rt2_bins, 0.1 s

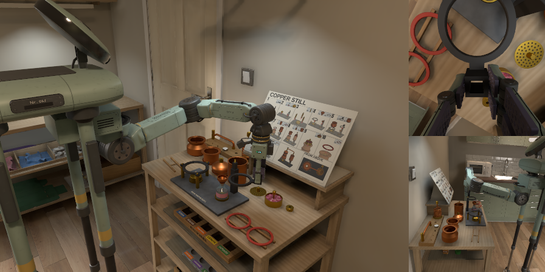R 632 -352 150, 1 -1 -100, 80 60 0, 27. Base. Camera -121 -1011 715, 56 74 -38, 80 -61 0

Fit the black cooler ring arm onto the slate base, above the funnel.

0 128 140 137 128 128 151 217 128 128 128
